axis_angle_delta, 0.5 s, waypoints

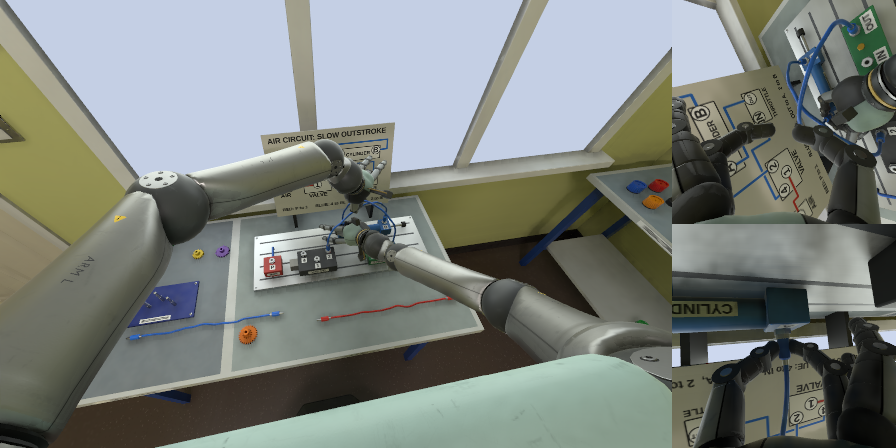R 716 -149 75, 81 26 -53, -29 96 3, 6, tips 0 -13 144, 23 79 145, 0 11 146, -23 78 145. L 680 -203 265, 49 -38 -79, -62 49 -62, 17, tips 0 18 129, 23 -102 129, 0 -17 130, -23 -102 129. Base. Camera 128 -15 847, 61 -11 -79, -18 -98 0

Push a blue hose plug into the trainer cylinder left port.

right position: -0.2 0.0 -0.9; rotation: 0.08 0.82 -0.57 0.2; gripper: 0.0; thumb: 0.0 2.5 -1.4; index: 0.0 0.0 0.0; middle: 0.0 -4.3 -3.1; ring: 0.0 0.0 0.0
left position: 0.0 0.0 2.7; rotation: 0.08 0.53 0.85 0.7; gripper: 1.7; thumb: 0.0 0.0 0.1; index: 0.0 0.0 0.0; middle: 0.0 0.0 0.0; ring: 0.0 0.0 0.0
base: 0.0 0.0 0.0
